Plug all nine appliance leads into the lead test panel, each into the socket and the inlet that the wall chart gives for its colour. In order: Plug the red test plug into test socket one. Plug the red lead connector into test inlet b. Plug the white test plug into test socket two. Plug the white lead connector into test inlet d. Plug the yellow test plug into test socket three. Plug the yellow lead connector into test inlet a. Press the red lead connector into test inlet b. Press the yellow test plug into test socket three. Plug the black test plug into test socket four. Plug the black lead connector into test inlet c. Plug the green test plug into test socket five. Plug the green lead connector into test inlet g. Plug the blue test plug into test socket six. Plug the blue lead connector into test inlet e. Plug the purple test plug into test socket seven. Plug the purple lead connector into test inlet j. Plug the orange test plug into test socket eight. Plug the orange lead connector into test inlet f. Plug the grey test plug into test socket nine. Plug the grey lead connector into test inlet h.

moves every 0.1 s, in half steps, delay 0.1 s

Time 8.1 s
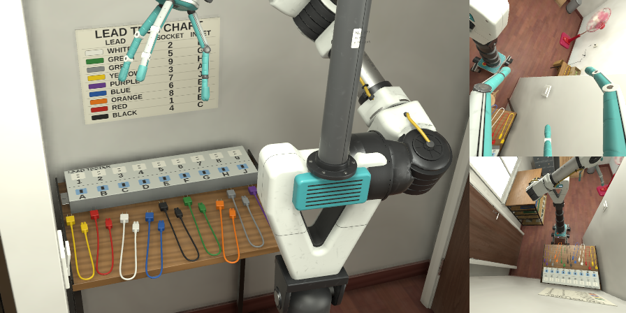C533 R474641523480582446407466483175t500404700i583548700m417548700e555633592

R511510548460504509500e525612557
R511512552458504509500e529618553
R513516554458506509500e531624547
R513518556456508509500e533630541
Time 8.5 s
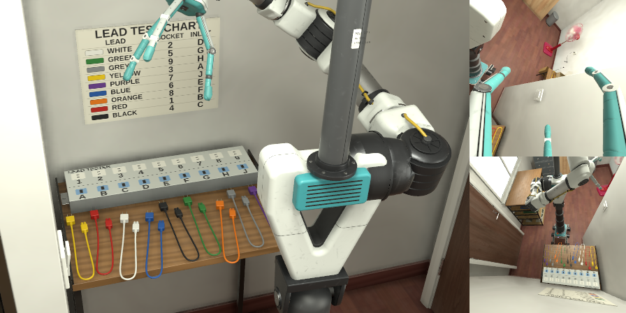C533 R476641530475566429409459494175t500404700i583548700m417548700e559651602

R515522558456508509500e535634533
R515526560456510509500
R517532562456510509500e542640517
R519536562454512507500e542646507
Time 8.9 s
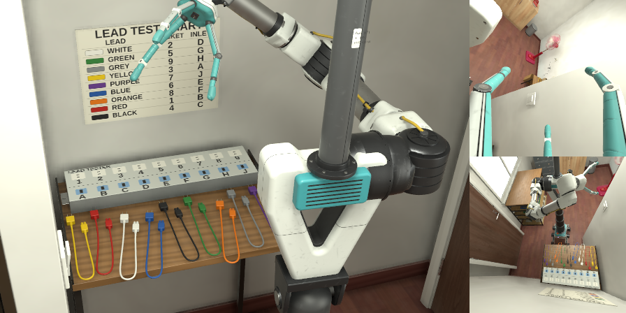C533 R478643539468545417411454509175t500404700i583548700m417548700e565672608

R521542564454514507500e544648497
R521546564454514505500e548648487
R523552563454516505500e553646477
R525558561454516505500e555646467
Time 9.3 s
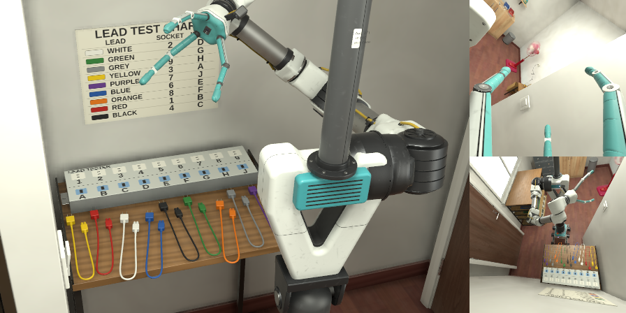C533 R481648550460521411415456528175t500404700i583548700m417548700e573697608

R527564559454518503500e559644457
R529570557454518503500e563640447
R531576555456520501500e565636434
R533580553456520501500
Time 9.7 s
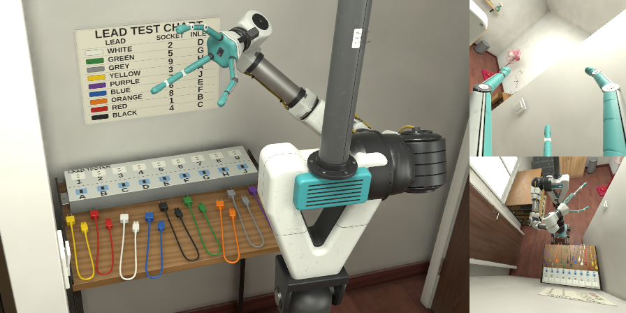C533 R485656560451496413419464547175t500404700i583548700m417548700e582721602

R537584547456520499500
R539590541454520497500
R541594537456522495500
R543596533456522493500e577602388
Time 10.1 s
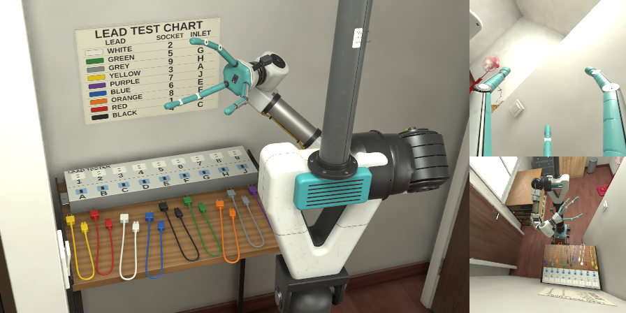C533 R490669570441475423426479564175t500404700i583548700m417548700e594741589

R545598527456522493500
R546602519456522491500
R548604511458522491500
R550604503460522489500
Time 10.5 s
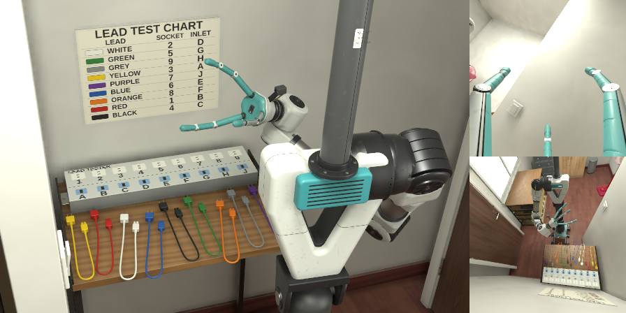C533 R497684577430460440435500576175t500404700i583548700m417548700e608757570

R552604497460522487500
R554602491460520487500
R556600483460520485500
R555598477462520485500
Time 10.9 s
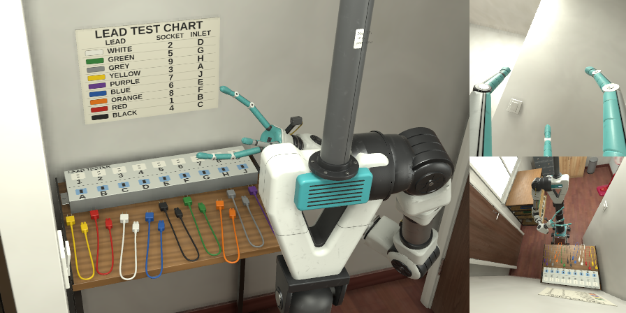C533 R505701579421454460446523581175t500404700i583548700m417548700e622766548

R555596469462518483500
R555592463462516481500
R555588457464516481500
R555582453464516481500
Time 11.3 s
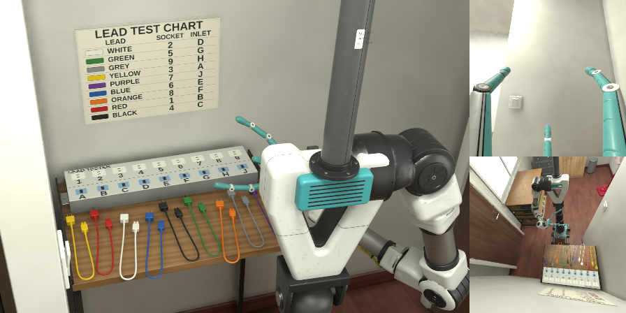C533 R514717576413455479458546578175t500404700i583548700m417548700e636766525

R555578447466514481500
R553572441466512479500
R553568439466512479500
R551560435466510479500
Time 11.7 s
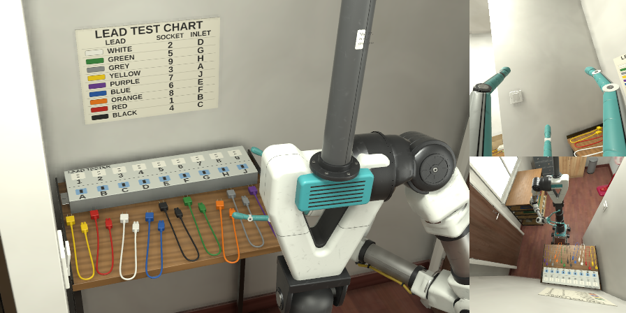C533 R524731570407463495471565570175t500404700i583548700m417548700e649759505

R551556435468510479500
R549552441465510477500
R547556459461518473500e560406423
R546566501455530469500e551414435
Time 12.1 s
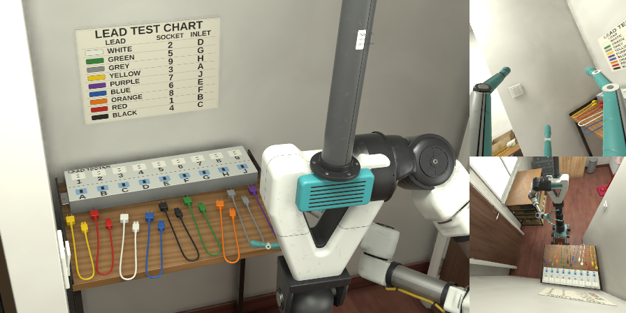C533 R532742560403476507485580557175t500404700i583548700m417548700e660746488

R547574557455546467500e531440453
R551576611457558469500e507474474
R555572645461564473500e490504490
R564562659465568477500
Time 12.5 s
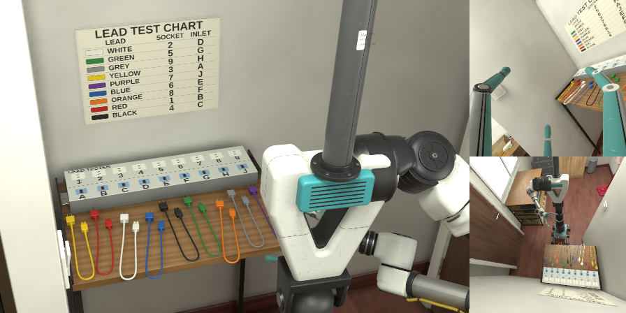C533 R540755568405498532510593536175t500404700i583548700m417548700e667735480

R574552658470570483500
R584544652472572487500
R593536642474572491500
R601530630474572495500
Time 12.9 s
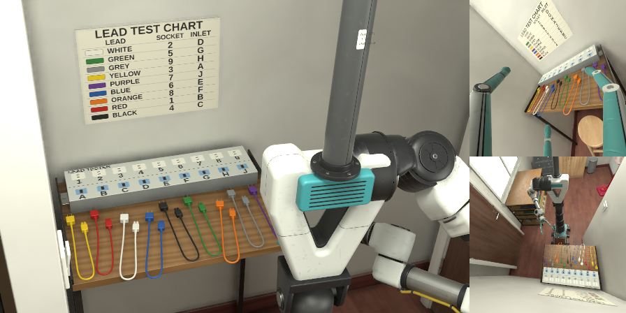C533 R553766596424517563530595511175t500404700i583548700m417548700e663740481

R605526616476572499500e464542519
R608522600478570501500
R610518585480570502500
R610514571480568504500e465540523
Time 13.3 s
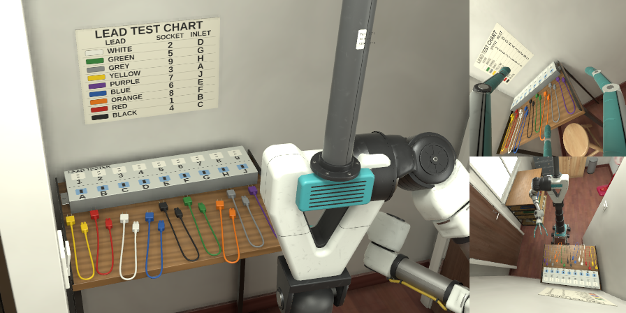C533 R572772617454529584531594485175t500404700i583548700m417548700e657746484

R609512555482566508500e467536525
R605510542482564508500e471532529
R603510530484562508500e469532527
R596508520486560508500e469530527
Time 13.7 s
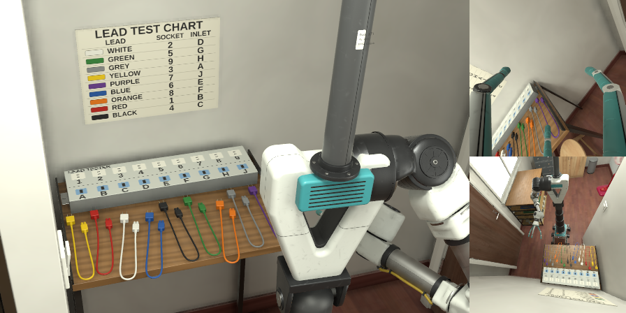C533 R593775629486537592517592465175t500404700i583548700m417548700e652752488

R590508510486560510500e469528527
R586508500488558510500e471526527
R580506492488554510500e471524527
R572506486490552510500e473524527
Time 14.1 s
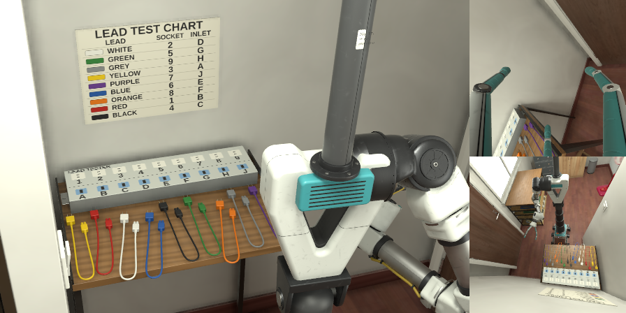C533 R611778631514544588498589455175t500404700i583548700m417548700e646757492

R566504480490550510500e473522527
R557504477490548508500e475520527
R551504473490546508500e475518525
R545502471492542508500e477516525
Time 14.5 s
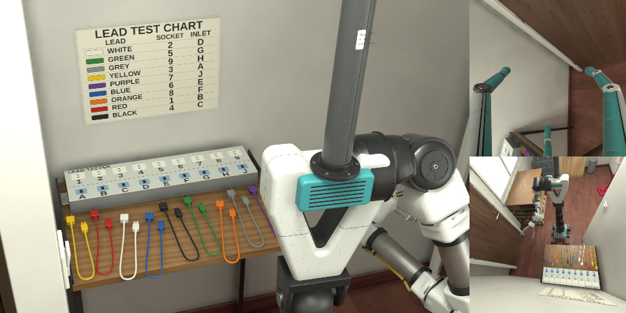C533 R624779628535551579480586453175t500404700i583548700m417548700e642761496

R539502469492540508500e479516523
R535502467494538508500e480514520
R529500467494536506500e482514520
R525500467494532506500e484512518
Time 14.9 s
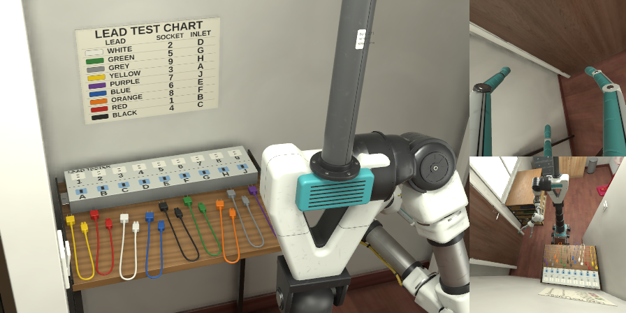C533 R633780623549556566465583456175t500404700i583548700m417548700e638763499

R521498470494530506500e484510518
R517500470494528506500e486508516
R513498474496524504500e486508514
R511500476496522504500e488508512
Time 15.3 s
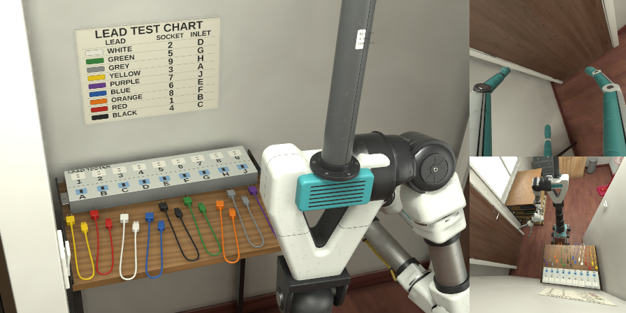C533 R638781617558560555455580461175t500404700i583548700m417548700e635765502

R509498478496518502500e490506510
R508498480496516502500e494504510
R506498482498514502500e496504508
R504498484498512502500e496502506
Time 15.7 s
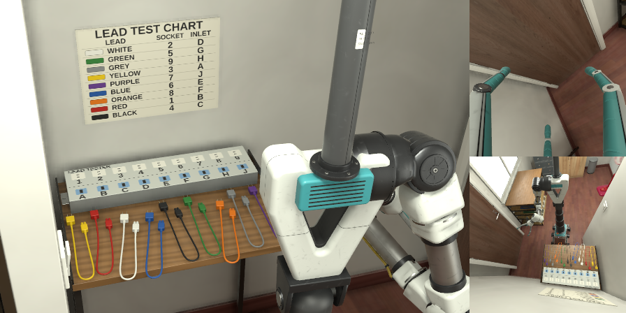C533 R640781613562562547449578464175t500404700i583548700m417548700e633766504

R502498488e498502504
R500496492498506500500e498500504
Re500500502
R498498496500502500500
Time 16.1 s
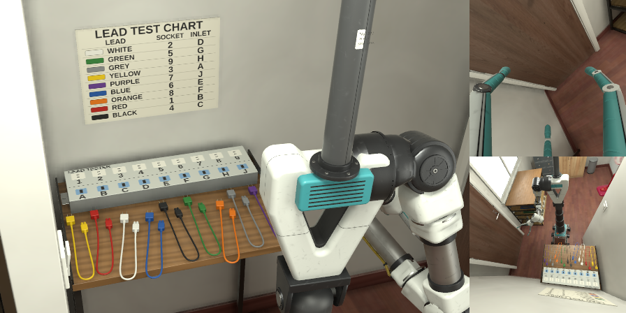C533 R641781610564563543446577466175t500404700i583548700m417548700e632767505

hold
hold
hold
hold
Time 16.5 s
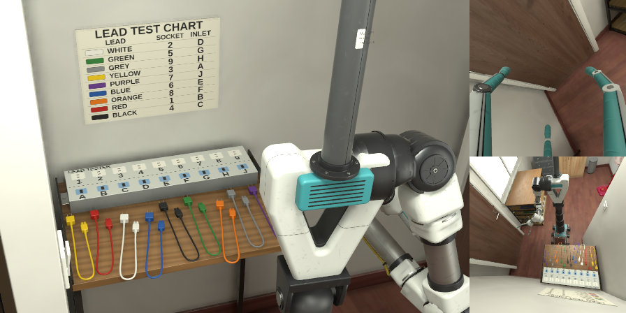C533 R641781610565563542446577467175t500404700i583548700m417548700e632767505

hold
R498496498
hold
R496494498
hold
hold
R498498498
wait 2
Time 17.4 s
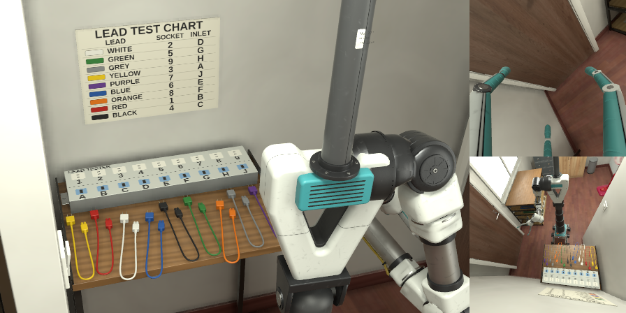C533 R641781610565563543446577467175t500404700i583548700m417548700e632767505

B500500503
B501500509
B501500519
B502499529
B503499538
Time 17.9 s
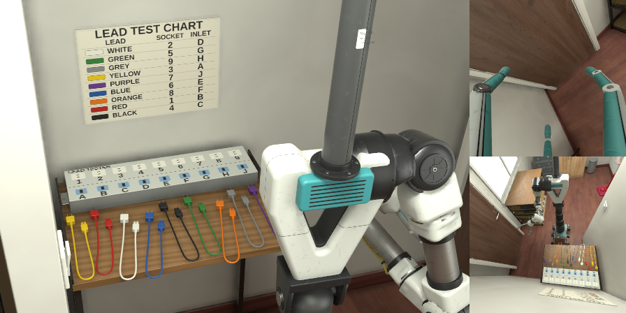C533 R638781612563563544447577466175t500404700i583548700m417548700e632767507

B504499547
B504499555
B504498563
B505498569
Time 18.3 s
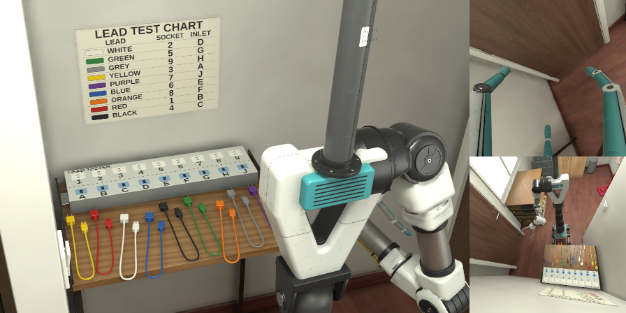C533 R623781624557563552452577459175t500404700i583548700m417548700e630767519

B506499575
B506499579
B506499583
B506498585
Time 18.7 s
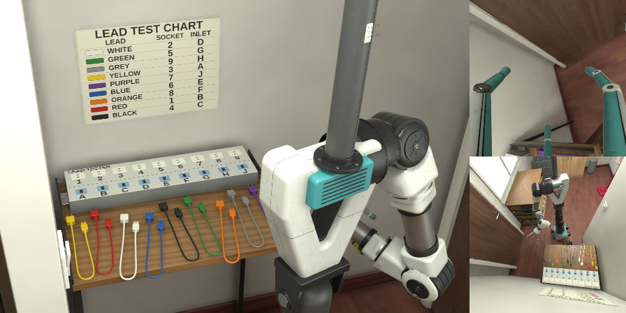C533 R596781638545563563461577450175t500404700i583548700m417548700e625767537

B507498586
B506498586
B506498585
B506499582
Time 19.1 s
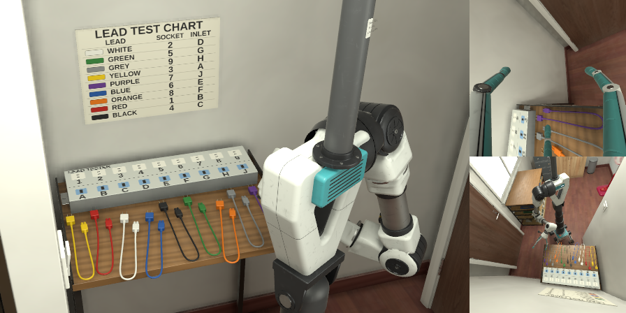C533 R561781648529563572475577442175t500404700i583548700m417548700e613767557

B506499579
B506499574
B505498568
B505498561
